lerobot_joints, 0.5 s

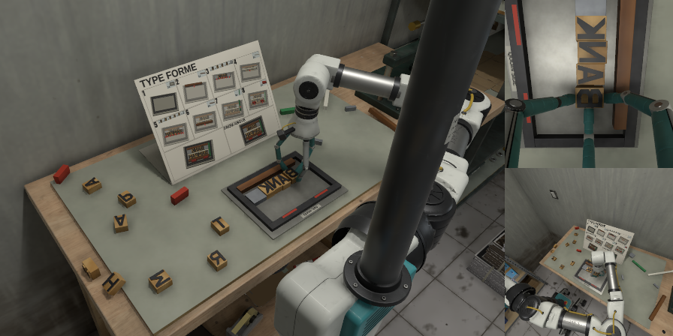R joints 94 78 -87 110 -89 93 -116, 436 -361 44, 0 0 -100, 85 -53 0, 26, tips 0 -27 199, 25 15 199, -2 1 198. Torso joints 310. Base. Camera -118 355 854, 53 -52 -67, -66 -75 5
{"j1.pos": 94.3, "j2.pos": 78.3, "j3.pos": -87.4, "j4.pos": 110.4, "j5.pos": -89.2, "j6.pos": 92.7, "j7.pos": -116.2, "grip.pos": 15, "thumb_x.pos": 0.0, "thumb_y.pos": -26.8, "thumb_z.pos": 199.1, "index_x.pos": 24.6, "index_y.pos": 14.8, "index_z.pos": 199.3, "middle_x.pos": -2.2, "middle_y.pos": 1.3, "middle_z.pos": 198.4, "t1.pos": 310.4, "forward.pos": 0.0, "left.pos": 0.0, "turn_left.pos": 0.0}

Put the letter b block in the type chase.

{"j1.pos": 93.4, "j2.pos": 77.9, "j3.pos": -87.6, "j4.pos": 110.7, "j5.pos": -89.7, "j6.pos": 91.7, "j7.pos": -115.4, "grip.pos": 7, "thumb_x.pos": 0.0, "thumb_y.pos": -20.0, "thumb_z.pos": 197.8, "index_x.pos": 17.1, "index_y.pos": 7.5, "index_z.pos": 197.2, "middle_x.pos": 1.6, "middle_y.pos": -0.7, "middle_z.pos": 197.0, "t1.pos": 310.4, "forward.pos": 0.0, "left.pos": -0.1, "turn_left.pos": 0.0}
